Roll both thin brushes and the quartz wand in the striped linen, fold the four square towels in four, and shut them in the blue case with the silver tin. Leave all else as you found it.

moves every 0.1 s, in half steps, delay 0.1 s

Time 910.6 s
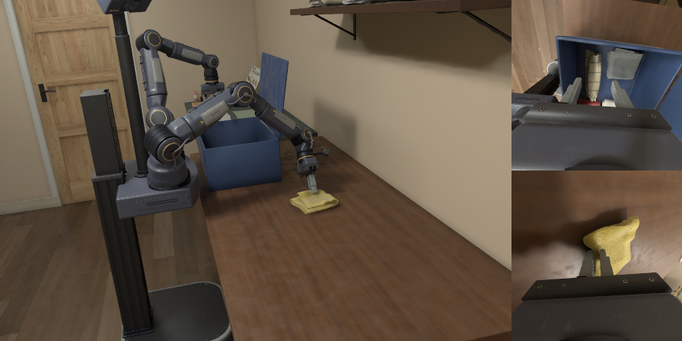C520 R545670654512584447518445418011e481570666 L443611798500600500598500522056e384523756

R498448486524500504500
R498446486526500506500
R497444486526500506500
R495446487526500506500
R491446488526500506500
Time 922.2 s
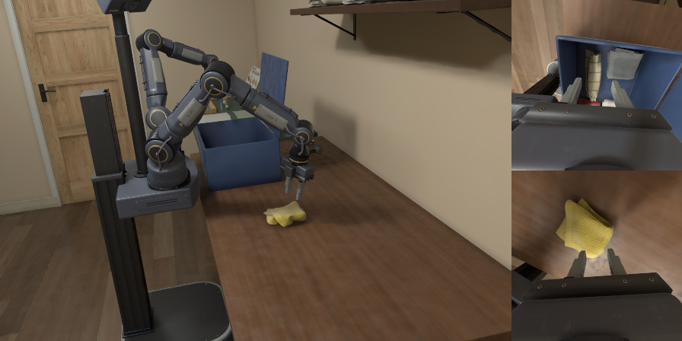C520 R521651606483598514567522429039e468547599 L443611798500600500598500522056e384523756

R495502528487474499500
R493502529487476499500
R493502531487476497500
R495502530487474497500
R495502530487474497504
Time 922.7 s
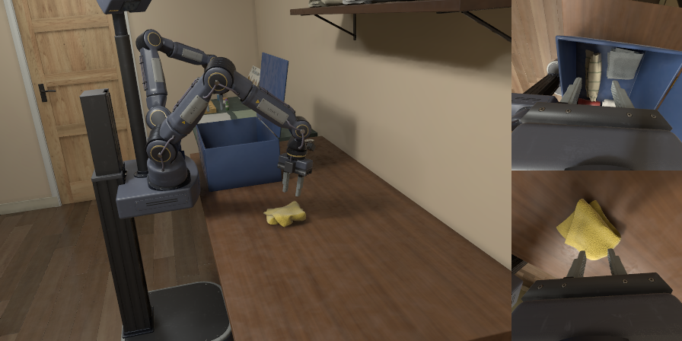C520 R520652613483599498582513444040e469545606 L443611798500600500598500522056e384523756

R495502530487476499500
R495502530489476499497
R495502530489474499500
R495502528487474497500
R497502530487474497508
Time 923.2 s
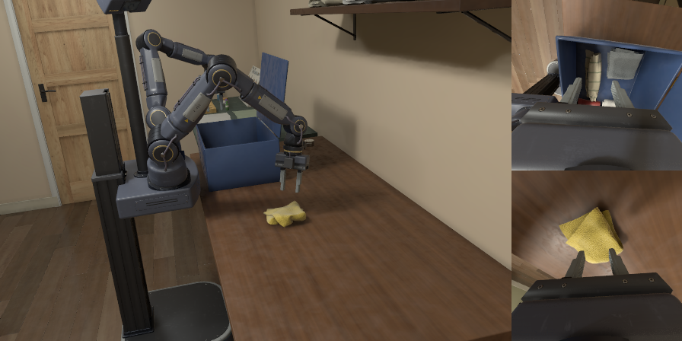C520 R520652621487598484593507464044e471543613 L443611798500600500598500522056e384523756

R497502530487476497500
R497502530487476499500
R497500530489476499500
R497500530489474499500
R497502530487474497500
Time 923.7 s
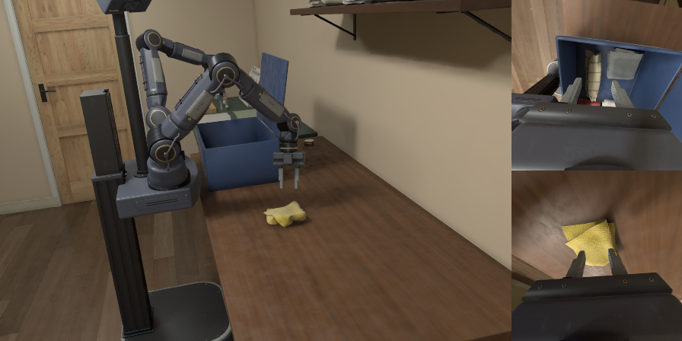C520 R519653629493595471599502485042e472543622 L443611798500600500598500522056e384523756

R497502530487474497500
R497500530487476497500
R497500530487476499500
R497502530489476499504
R498500525491478498500
